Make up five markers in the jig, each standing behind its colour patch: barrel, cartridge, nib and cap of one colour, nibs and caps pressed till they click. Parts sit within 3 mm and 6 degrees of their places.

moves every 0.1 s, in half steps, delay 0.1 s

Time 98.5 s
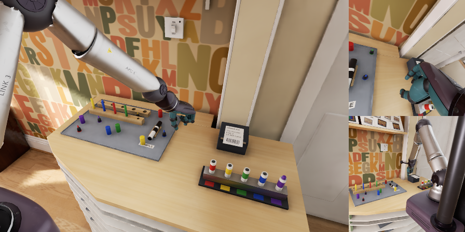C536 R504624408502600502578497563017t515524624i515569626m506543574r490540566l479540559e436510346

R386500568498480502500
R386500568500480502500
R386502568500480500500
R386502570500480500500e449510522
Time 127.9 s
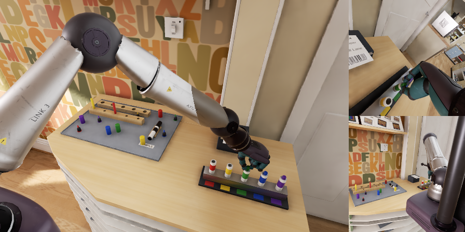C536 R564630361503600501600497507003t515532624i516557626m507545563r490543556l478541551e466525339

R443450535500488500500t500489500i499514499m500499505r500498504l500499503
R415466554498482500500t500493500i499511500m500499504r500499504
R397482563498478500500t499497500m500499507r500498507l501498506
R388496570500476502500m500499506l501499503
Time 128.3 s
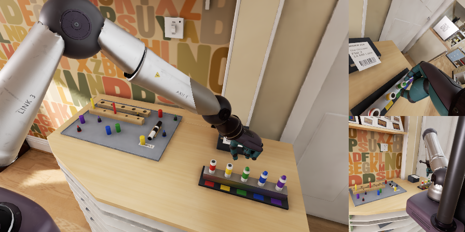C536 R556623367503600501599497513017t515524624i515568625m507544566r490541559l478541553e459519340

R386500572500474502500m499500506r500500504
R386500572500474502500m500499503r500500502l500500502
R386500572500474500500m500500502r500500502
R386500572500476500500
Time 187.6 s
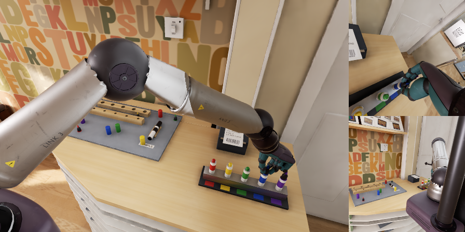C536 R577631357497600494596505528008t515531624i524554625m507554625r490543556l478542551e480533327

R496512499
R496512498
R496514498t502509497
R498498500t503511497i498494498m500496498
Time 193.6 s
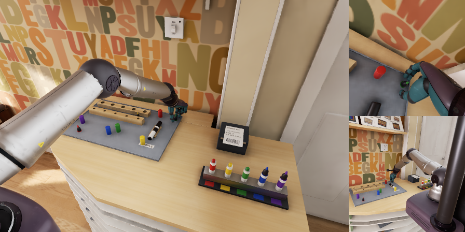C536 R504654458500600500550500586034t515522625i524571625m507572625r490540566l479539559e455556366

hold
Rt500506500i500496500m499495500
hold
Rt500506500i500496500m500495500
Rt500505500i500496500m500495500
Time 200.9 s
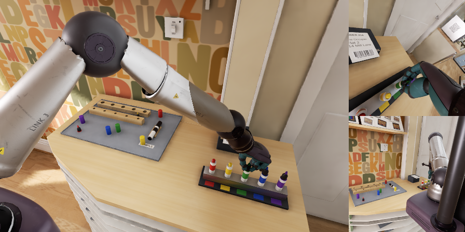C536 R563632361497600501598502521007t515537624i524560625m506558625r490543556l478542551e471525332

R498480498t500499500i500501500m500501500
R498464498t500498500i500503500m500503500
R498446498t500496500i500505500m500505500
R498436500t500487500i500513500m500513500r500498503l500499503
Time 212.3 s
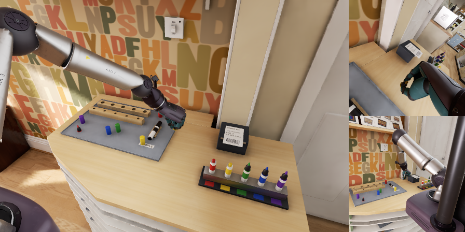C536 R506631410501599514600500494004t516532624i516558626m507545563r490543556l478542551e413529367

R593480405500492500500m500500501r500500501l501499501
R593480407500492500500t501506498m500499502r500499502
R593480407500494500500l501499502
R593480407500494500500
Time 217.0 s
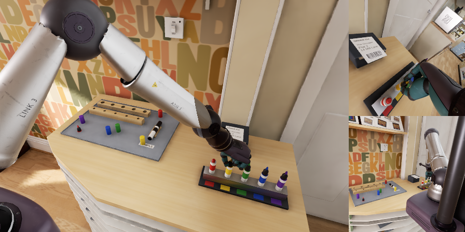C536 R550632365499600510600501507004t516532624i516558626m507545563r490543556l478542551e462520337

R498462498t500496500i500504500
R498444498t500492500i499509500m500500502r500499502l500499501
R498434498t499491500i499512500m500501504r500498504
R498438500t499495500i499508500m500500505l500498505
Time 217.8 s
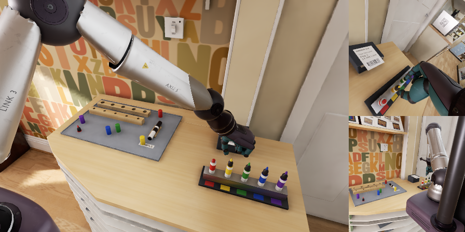C536 R550618365499600510600500507019t515523624i515571626m506543572r491539562l479539556e457512333

Rm500500502r500500502l500500502
Rr500500502
Rl500500501
Rt500496501i501505501m500501505
Rt500486502i500516502m499505523r500501500
Rt500474500i503525500m498527543
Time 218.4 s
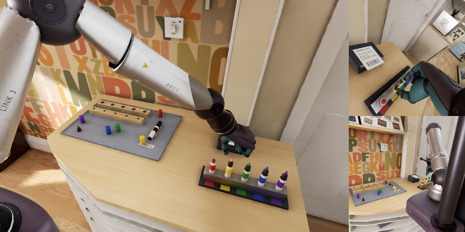C536 R550618365499600510600501507021t515522625i515572626m506543575r490539565l479539559e457512333

Rt500471498i506525498m499552544r500501501
Rt500479497i506519497m500556527l500500501
Rt500489498i506510498m502538508
Rm502517500
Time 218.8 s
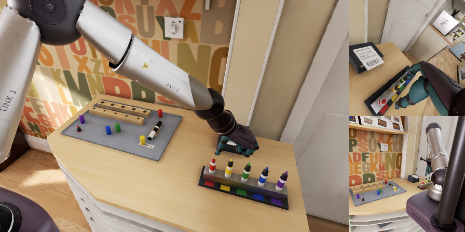C536 R550618365499600510600501507089t515491624i520602625m505590626r491540566l479539559e457512333

Rm501505499
hold
R498496500t500510501i500492501m500494499
R492486503500498500500t500516501i500485501m500488500
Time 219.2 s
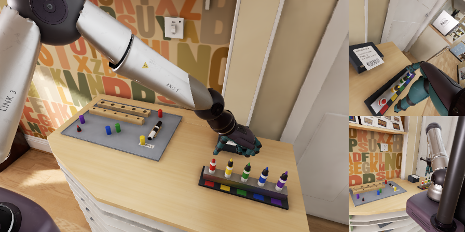C536 R550618365499600510600501507096t515490624i524604625m506605625r491540566l479539560e457512333

R481476508500496500500t500515501i500486501m500488500
R458474515500492498500t500512500i500488500m500487500
R432482526500488498500t500513500i500488500m500488500
R407496536498482498500t500514500i500489500m500488500
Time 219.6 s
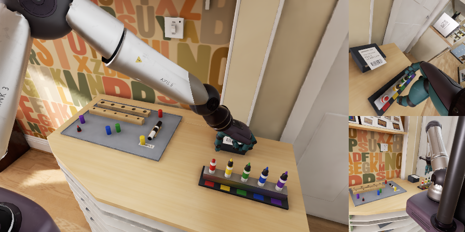C536 R546614367499600510600500510067t515507624i524587626m506590625r491540566l479539560e454510332

R389508546498478500500t500512500i500489500m500488500
R379514549498476500500t500509500m500488500
R377518551498476500500t500502500i500494500m500495500
R377518549498478500500t500502500i500496500m500495500
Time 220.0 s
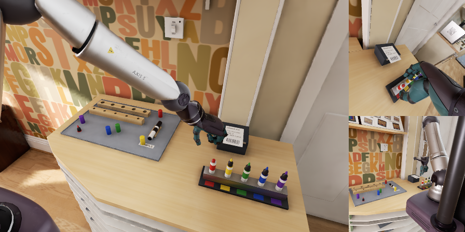C536 R526616375499600509597499523039t515521624i524575626m506575625r491540566l479539560e444505334

R377518551498478500500m500499500r500500499l500500499
R377518549498476500500t501507499i500496499m500496499r500500498l500501498
R377518549498476498500t500502500i500498500m500499500r499500500l501500500
R379518549498476498500t500499500i500501500
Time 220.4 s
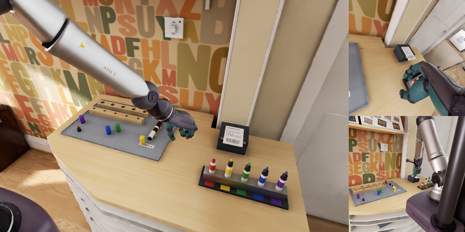C536 R504619385498600507593499537031t515524624i524570625m506572625r490540565l478539559e431503338

R379518551498476500500i500502500r500500501l500500501
R379518551498476500500i500501500
R379518549498478500500
R377518549498478500500
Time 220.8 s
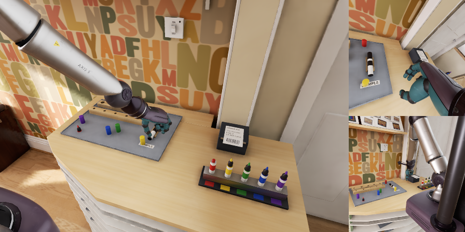C536 R483623395498600505586499550034t515522624i524571625m506572625r490540566l478539560e418503342

R377518549498476500500
R379518549500476500500
R379518549500476500500
R379518549498476498500
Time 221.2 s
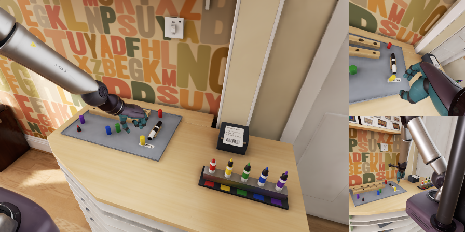C536 R458627405498600504577499564034t515522624i524571625m506572625r490540566l478539560e400506346

R379518549498476498500
R379518549498478500500
R379518549500478500500
R379518549498476500500
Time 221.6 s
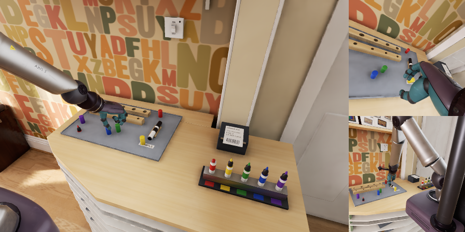C536 R439630414499600503569499573034t515522624i524571625m506572625r490540566l478539560e389509347

R379518549498476500500
R379518549498476500500
R379518549500476500500
R379518549500476498500
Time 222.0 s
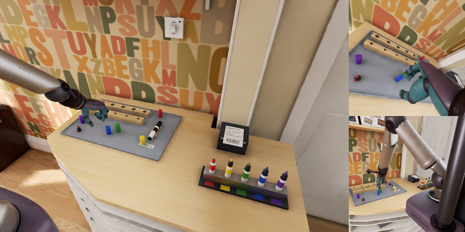C536 R414634424499600501555500583034t515522624i524571625m506572625r490540566l478539560e375516347

R381518547500478498500
R394518543498480500500
R411520535498482500500
R438522526500486500500
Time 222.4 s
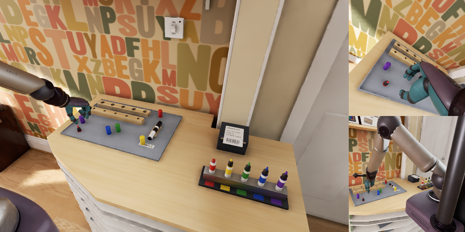C536 R395637433500600500544500590034t515522624i524571625m506572625r490540566l478539560e367522348

R458526515
R479522507
R492516501500498500500
R500508500
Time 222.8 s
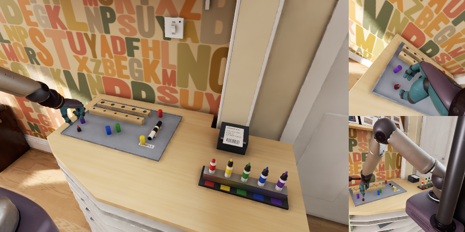C536 R389641435500600500541500591034t515522624i524571625m506572625r490540566l478539560e365526349

hold
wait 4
R502498496
R504498497
hold
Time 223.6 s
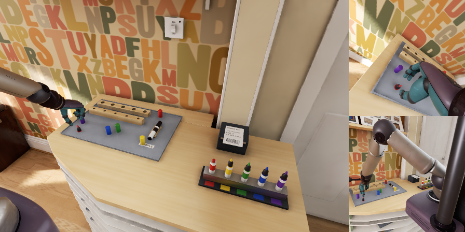C536 R389642436500600500541500591034t515522624i524571625m506572625r490540566l478539560e365527350

hold
hold
R500506498
R500518498
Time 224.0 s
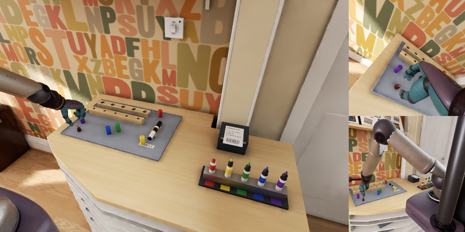C536 R389642435500600500541500591034t515522624i524571625m506572625r490540566l478539560e365527350

R500536498
R502548498
R502548498
R500538498
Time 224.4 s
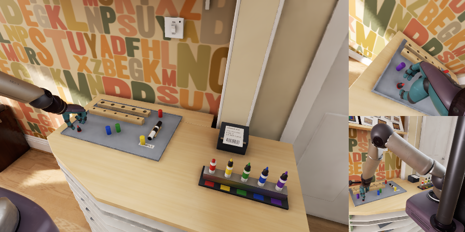C536 R390650436500600500541500591034t515522624i524571625m506572625r490540566l478539560e363532353

R500524498
R501514496
hold
R500502498
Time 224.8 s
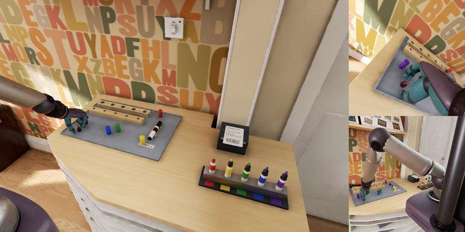C536 R389654435500600500541500591034t515522624i524571625m506572625r490540566l478539560e363535354

hold
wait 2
Rt500505500i500495500m500495500
hold
Rt500505500i500495500m500495500
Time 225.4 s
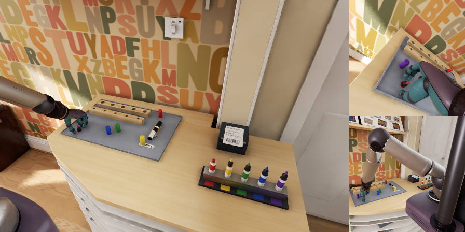C536 R389654435500600500541500591033t515523624i524570625m506571625r490540566l478539560e363535354

Rt500504500i500495500m500495500
Rt500504500i500495500m500495500
Rt500504500i500495500m500495500
Rt500504500i500495500m500495500
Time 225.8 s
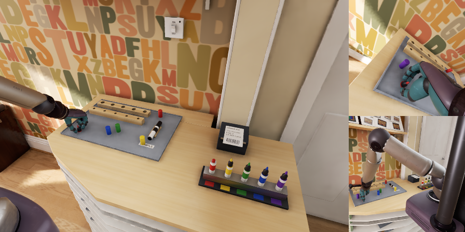C536 R389654435500600500541500591018t515529624i524563625m506563625r490540566l478539560e363535354

Rt500504500i500495500m500495500
Rt500504500i500494500m500495500
Rt500502500i500494500m500495500
R502496498t500503499i500498499m500499499
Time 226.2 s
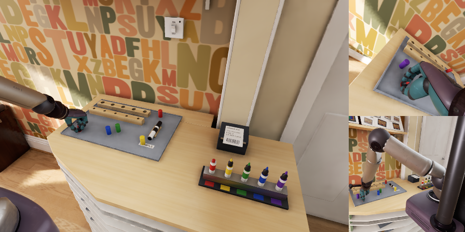C536 R389654436500600500541500591010t515532625i524557626m506558626r490540566l478539560e363535354

R502490496t500508497i499498498m500498498r500500499l501500499
R502480496t501514496i499496498m500496498r500500497l501500497
R511464493500502500500t501513496i499495498m500495498
R526454487500504500500i498493498m500494498r500500497l501500497
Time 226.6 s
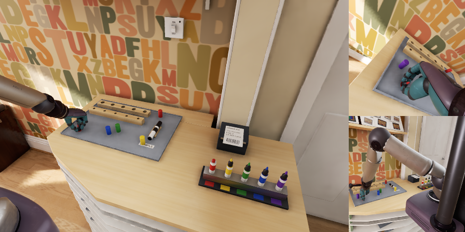C536 R390652435500600500541500591008t515535624i524557626m506558625r490540564l479539558e363533353

R551452476500508500500m499493497r500500497l501500498
R577460466500512500500r500500497l500500498
R598468456500518502500r500500497l500500498
R611476452500520502500
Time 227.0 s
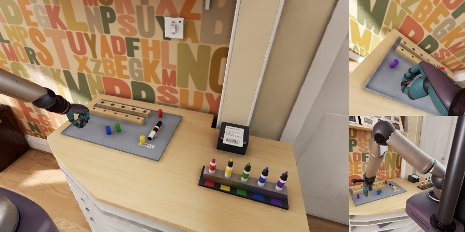C536 R397645432500600500544500590007t515535624i523557626m506557625r490540561l479539555e367527351

R617478449500520500500r500501497l500501498
R618480447500520500500
R618480447500520500500
R618480447500520500500r499501498l500501499
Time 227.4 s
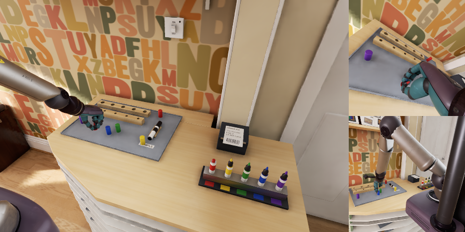C536 R420641422499600500557500583007t515535624i523557626m505557625r491541558l479540553e380518352

R620480447500520498500
R618480447500520498500
R618480447500520500500r500502499l500501499
R618480447500520500500
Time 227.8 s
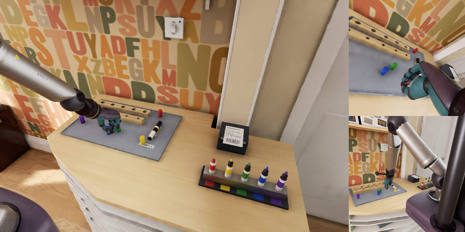C536 R438638414500600500565500576007t515535624i523557626m505557625r490542556l478541552e388514352

R619480449500520500500
R617482449500520500500
R617480449500520500500
R618480447500520500500
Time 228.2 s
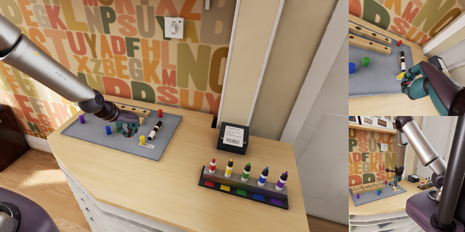C536 R459634404500600500574500567007t515535624i523557626m505557625r490543556l478542551e403510351

R620480447500520500500
R620480447500520500500
R618480447500520498500
R618480447500520498500
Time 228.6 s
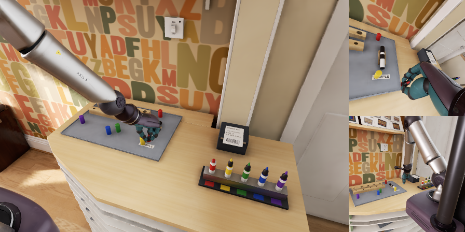C536 R480631395500600500582500557007t515535624i523557626m505557625r490543556l478542551e418507348

R618482447500520500500
R618480447500520500500
R618480447500520500500
R616480448500520500500t499511497
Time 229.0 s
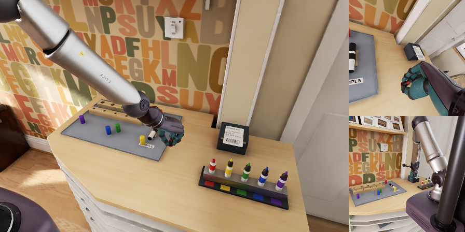C536 R501628385500600500588500547007t515535624i523557626m505557625r490543556l478542551e431506343

R617480449500520500500
R616482448500520498500
R605486453500518498500e564512472
R588492459500514498500e558514475
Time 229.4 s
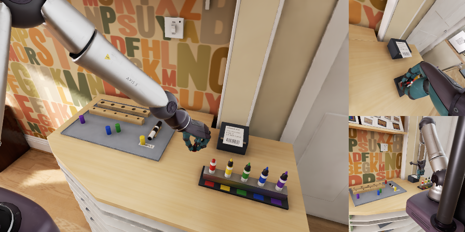C536 R525624375500600500594500534007t514534624i523556626m505557625r490543556l478542551e446508337

R564502470500510500500e546516486
R543512479500508500500
R522516489
R509514493
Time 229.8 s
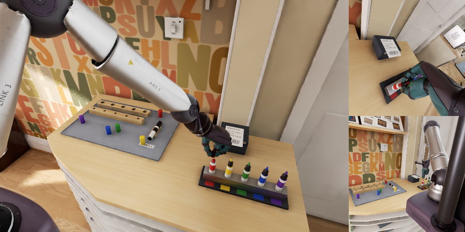C536 R536625370500600500596500528007t514534624i523556626m505557625r490543556l478542551e453511335

R502506496
hold
R498500500
Rt502512496
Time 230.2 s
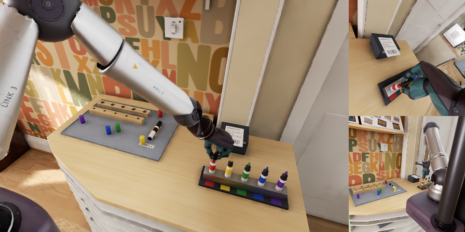C536 R537627369500600500596500527007t514534624i523556626m505557625r490543556l478542551e454512336

hold
hold
hold
hold
